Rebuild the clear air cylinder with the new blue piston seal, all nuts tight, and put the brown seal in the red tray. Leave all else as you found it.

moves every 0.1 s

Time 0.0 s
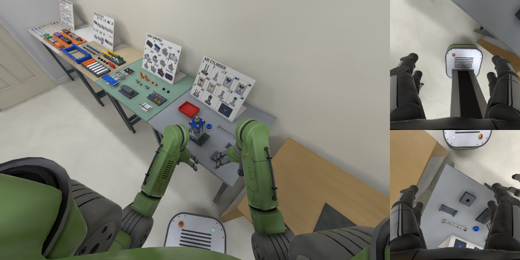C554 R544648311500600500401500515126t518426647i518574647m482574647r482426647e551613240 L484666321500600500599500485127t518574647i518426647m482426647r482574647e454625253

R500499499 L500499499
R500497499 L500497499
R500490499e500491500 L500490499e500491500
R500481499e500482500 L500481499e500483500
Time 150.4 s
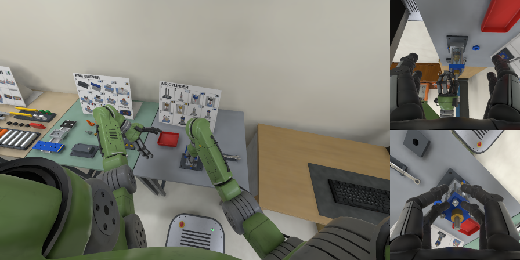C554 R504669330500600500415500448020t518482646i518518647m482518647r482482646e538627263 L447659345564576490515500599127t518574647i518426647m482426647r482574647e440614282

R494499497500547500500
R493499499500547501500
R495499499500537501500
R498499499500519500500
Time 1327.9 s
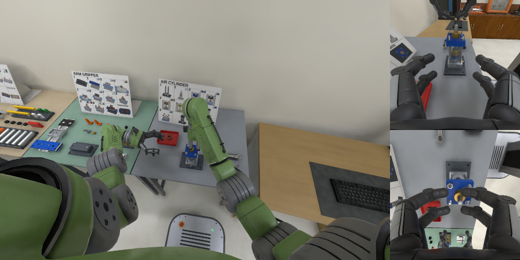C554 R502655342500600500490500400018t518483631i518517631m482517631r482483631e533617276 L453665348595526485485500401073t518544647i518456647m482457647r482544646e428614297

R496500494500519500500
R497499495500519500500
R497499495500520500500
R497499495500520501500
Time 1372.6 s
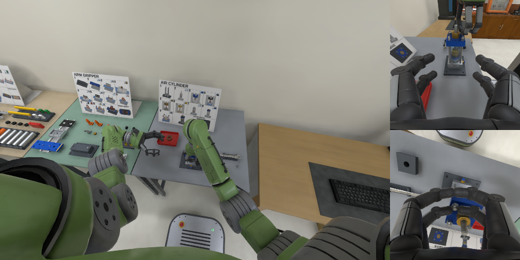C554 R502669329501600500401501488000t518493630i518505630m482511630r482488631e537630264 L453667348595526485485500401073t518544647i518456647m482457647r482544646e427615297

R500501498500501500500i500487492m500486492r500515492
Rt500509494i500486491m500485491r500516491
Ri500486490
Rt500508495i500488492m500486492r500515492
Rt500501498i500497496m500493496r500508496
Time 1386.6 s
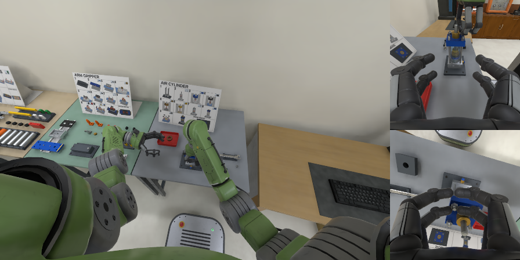C554 R502671329500600500401500489005t518488629i518509629m482512630r482486630e537631264 L453668348595526485485500401073t518544647i518456647m482457647r482544646e428616297

Rm500504501
Rr500498501
hold
R503499500500490500500r500501500
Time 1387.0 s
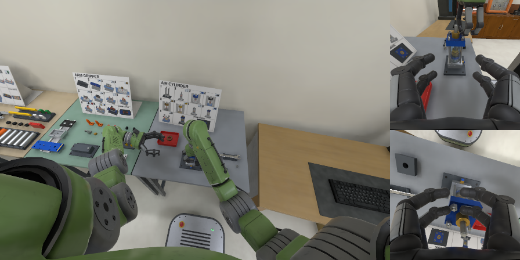C554 R502671329500600500401500489015t518485630i518515630m482516631r482484631e537631264 L453668348595526485485500401073t518544647i518456647m482457647r482544646e428616297

R506499500500471500500r500501500
R508500501500457500500
R507499502500452500500
R506499504500451500500
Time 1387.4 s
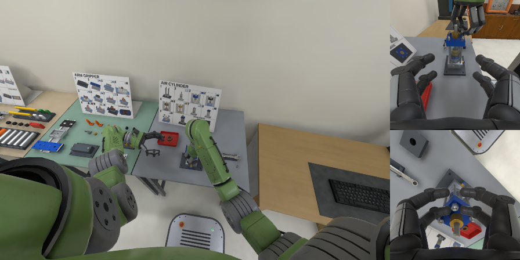C554 R504671330500600500415500448015t518485630i518516630m482516631r482485631e538629264 L453668348595526485485500401073t518544647i518456647m482457647r482544646e428616297

R505499505500451500500
R504499504500462500500
R503499502500481500500
hold
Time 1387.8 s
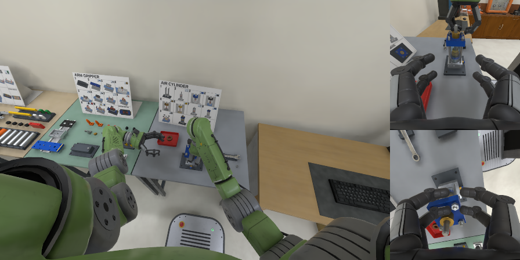C554 R506671332501600499460500408015t518485630i518516630m482516631r482485631e538627265 L453668348595526485485500401073t518544647i518456647m482457647r482544646e428616297

hold
hold
R500500498t500505500i500495500m500495500r500505500
hold
R501499498m500495500r500505500
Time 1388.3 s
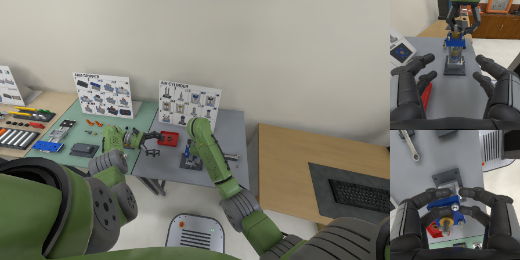C554 R506671332501600499460500408011t518487630i518514630m482514631r482487631e538627265 L453668348595526485485500401073t518544647i518456647m482457647r482544646e428616297

Rt500503500i500495500m500499500r500500499
Rt500503500i500495500r500500499
Rt500503500i500495500m500500499
R501500499t500504500i500495500
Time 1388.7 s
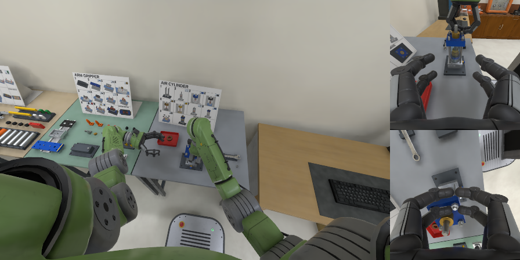C554 R506671332501600500460500409000t518492631i518507631m482512631r482487631e538627264 L453668348595526485485500401073t518544647i518456647m482457647r482544646e428616297

Rt500504500
Rt500501499i500497498m500496498r500504498
Rt500501497i500495496m500494497r500506497
Rt500502497i500494496m500493497r500507497
Rt500503498r500506498
R500500497500510500500
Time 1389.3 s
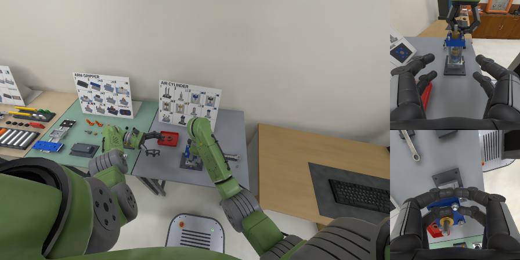C554 R506671332501600500459500409000t518493630i518505630m482512630r482488630e538627265 L453668348595526485485500401073t518544647i518456647m482457647r482544646e428616297

R499500495501528500500t500504498i500494497m500492497r500507497
R497500493501543500500m500492496r500508496
R495500493500549500500t500505498i500493496m500491496r500509496
R494500494500549501500t500505497i500492495m500490495r500510495
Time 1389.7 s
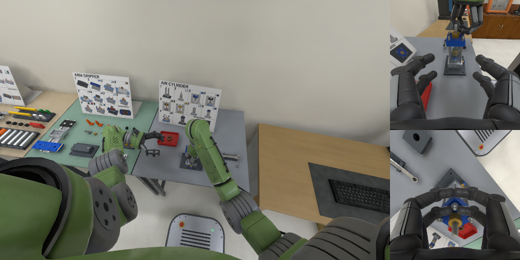C554 R504671330501600500414501448000t518493630i518505630m482511630r482487631e538629264 L453668348595526485485500401073t518544647i518456647m482457647r482544646e428616297

R494500495500548501500t500505497i500491495r500511495
R495500496500538500500t500506497m500489494r500512494
R497500497499520500500t500506496i500490494m500488493r500513493
Rt500507496i500489493m500487493
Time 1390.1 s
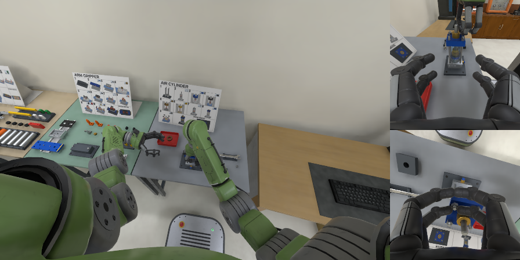C554 R502670329501600500401501490000t518494630i518505630m482511631r482487631e537631264 L453668348595526485485500401073t518544647i518456647m482457647r482544646e428616297

Rt500507495i500488492m500487492r500514492
Rt500508495i500487492m500486492r500515491
Rt500506496i500490493m500488493r500514492
Rt500500498i500498497m500494496r500507496
Rt500493500i500508500m500502499r500500499
Rt500491501i500511501m500505500r500497500
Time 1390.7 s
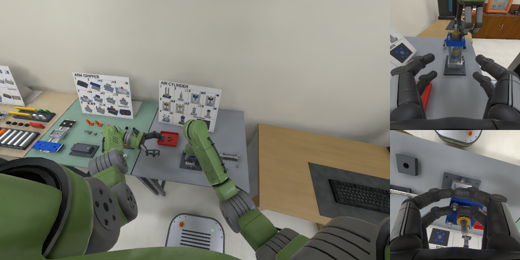C554 R502671329500600500401500490001t518490629i518508629m482511630r482487630e537631264 L453668348595526485485500401073t518544647i518456647m482457647r482544646e428616297

Rr500497500
hold
Rr500498500
Rr500499500
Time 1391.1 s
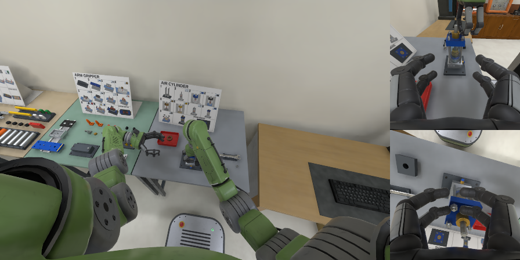C554 R502671329500600499401500489015t518484631i518515631m482516630r482484630e537631264 L453668348595526485485500401073t518544647i518456647m482457647r482544646e428616297

R503499500500489500500
R506500500500471500500r500501500
R507500501500457500500
R508500502500452500500
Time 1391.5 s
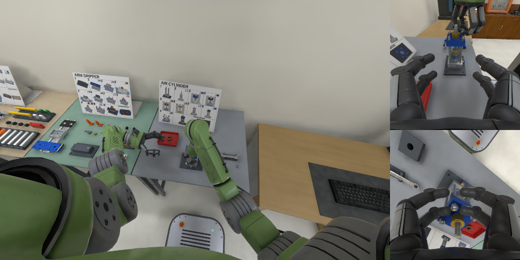C554 R504671329501600499410500455015t518484631i518515631m482516630r482484630e537630264 L453668348595526485485500401073t518544647i518456647m482457647r482544646e428616297

R507499503500451500500
R506499504500451500500
R504499504500462500500
R502499502500481500500
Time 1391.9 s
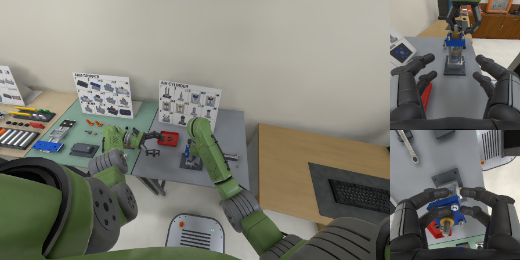C554 R506671332501600499459500409015t518484631i518515631m482516630r482485630e538627264 L453668348595526485485500401073t518544647i518456647m482457647r482544646e428616297

Re501496499
hold
R501500498
hold
Rt500505500i500495500m500495500r500505500
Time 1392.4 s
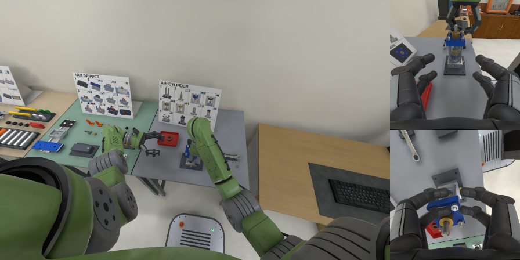C554 R506671332501600499460500408015t518484631i518515631m482516630r482485630e538627264 L453668348595526485485500401073t518544647i518456647m482457647r482544646e428616297

hold
Rt500505500i500495500m500495500r500505500
Rt500504500i500495500m500495500r500499500
Rt500503500i500495500m500500499
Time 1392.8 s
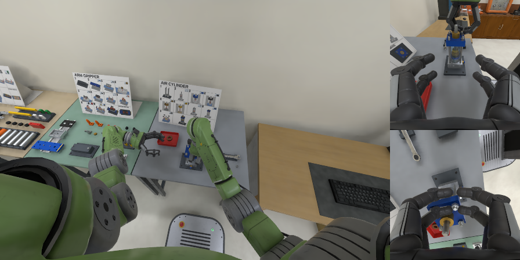C554 R506671332501600500460500408004t518490631i518510631m482512631r482487631e538627264 L453668348595526485485500401073t518544647i518456647m482457647r482544646e428616297

Rt500503500i500495500m500500499r500499499
Rt500504500i500496500
Rt500504500i500497500
Rt500502497i500495496m500494497r500506497
Rt500501497
